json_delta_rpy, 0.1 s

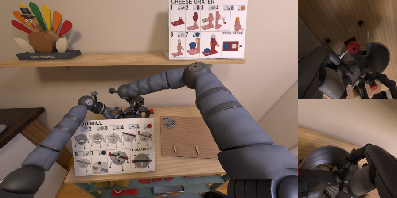R 635 -148 198, 0 0 -100, 72 -69 0, 35, tips 15 21 124, 24 72 125, 6 72 125, -10 40 66, -22 39 59. L 618 -69 199, -5 -97 -22, -11 -22 97, 0, tips 21 -44 81, 17 -48 125, 6 -43 75, -10 -40 66, -22 -39 60. Base. Camera 131 -34 642, 75 -31 -58, -39 -92 0

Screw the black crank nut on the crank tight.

{"right": {"rotation": {"roll": 0.1, "pitch": 0.0, "yaw": 11.5}}}
